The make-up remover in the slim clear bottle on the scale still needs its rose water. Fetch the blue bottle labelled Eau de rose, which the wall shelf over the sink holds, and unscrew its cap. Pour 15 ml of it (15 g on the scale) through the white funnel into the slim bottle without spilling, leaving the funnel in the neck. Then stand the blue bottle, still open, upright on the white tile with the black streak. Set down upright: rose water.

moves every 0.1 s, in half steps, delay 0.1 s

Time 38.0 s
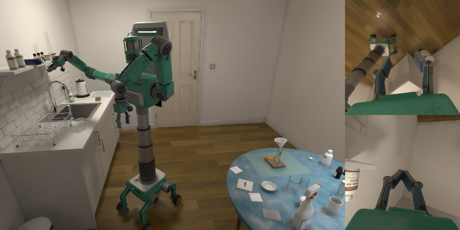C523 R273568628480542412598500478000e305592742 L426621514500600500439500421056e486519549

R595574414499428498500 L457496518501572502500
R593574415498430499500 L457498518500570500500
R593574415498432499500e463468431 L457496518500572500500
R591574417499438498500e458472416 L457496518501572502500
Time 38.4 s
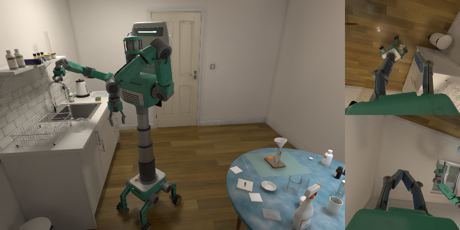C523 R293583610526542413596500528000e300586732 L416621517501600499407500463056e484523543

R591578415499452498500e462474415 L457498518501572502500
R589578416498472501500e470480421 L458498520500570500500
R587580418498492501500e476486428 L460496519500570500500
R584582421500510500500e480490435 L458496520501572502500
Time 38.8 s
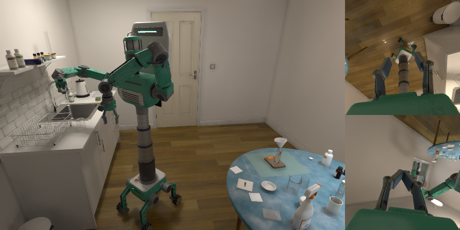C523 R311600592550542424583500555000e294581716 L406620521501600499401501516056e480528537

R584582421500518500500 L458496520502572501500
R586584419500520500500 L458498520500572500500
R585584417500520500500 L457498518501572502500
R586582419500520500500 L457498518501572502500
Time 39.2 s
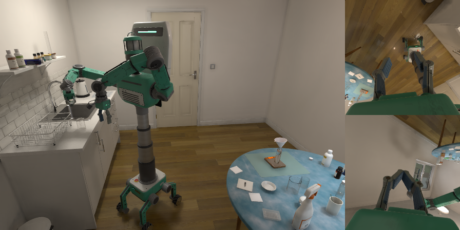C523 R328618575541542419589500545000e292573696 L396620525501600499423501564056e473533532

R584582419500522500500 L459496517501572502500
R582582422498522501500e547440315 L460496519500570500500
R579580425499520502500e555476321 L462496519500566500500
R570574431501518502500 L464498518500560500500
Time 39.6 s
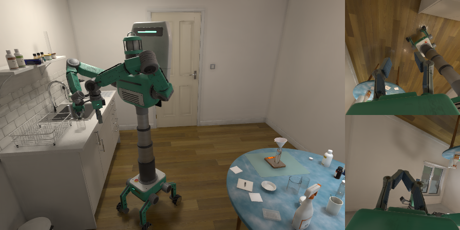C523 R346636558530541414595499533000e301561660 L386620529500600500466500594056e466538529

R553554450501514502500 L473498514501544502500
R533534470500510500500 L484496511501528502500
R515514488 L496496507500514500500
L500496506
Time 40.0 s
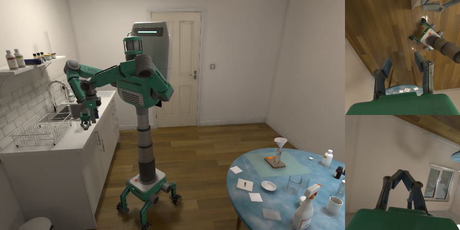C523 R356646548522542412597500525000e308563643 L381620531500600500495500600056e462541528

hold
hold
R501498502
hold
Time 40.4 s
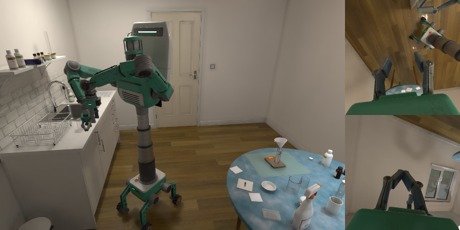C523 R356647548522542412597500524000e308562643 L381620531500600500496500600056e462541528

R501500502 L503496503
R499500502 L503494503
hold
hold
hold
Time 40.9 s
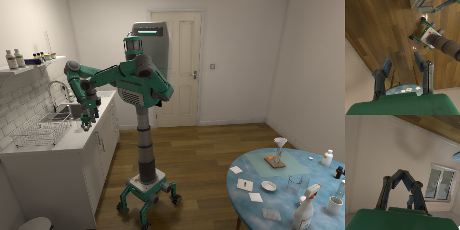C523 R355647548522542412597500524000e308563643 L381620531500600500495500600056e462540528

R491480506496510495540
R479458514494520487540
R459426524489534474540
R440400531484548463540
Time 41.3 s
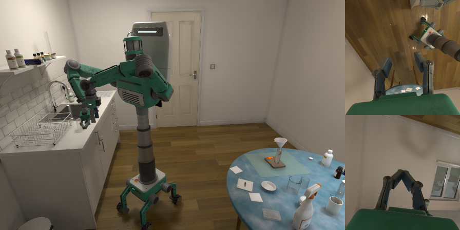C523 R350639551513536408599490510009e306560649 L381620531500600500495500600056e462540528

R427378537480558456540
R424368540477562452528e489464580
R420364541476566451500e496462578
R419366539478566450500e509456570
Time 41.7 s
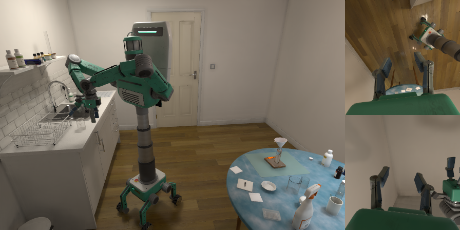C523 R334613558481523405585456472062e304551667 L381620531500600500495500600056e462540528

R419366539478566450500e519452563
R420364541478566450500e526450557
R420364543478568450500e530452548
R422366542478568450500e533456537
